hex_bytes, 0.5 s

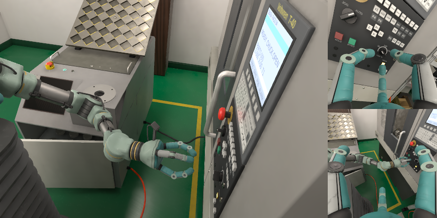R -289 245 266, 53 29 80, 69 40 -60, 142, tips 0 -82 147, 71 41 147, -71 41 147. L 111 524 395, 95 -14 -29, -27 -85 -46, 40, tips 0 28 147, 24 -14 147, -24 -14 147. Camera 1677, 4 64 77, 100 -7 0

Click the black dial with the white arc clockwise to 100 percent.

7FE8007F78008008000008008008008008008008008008007037E98F59C3852801B7C800800800800800800800800800
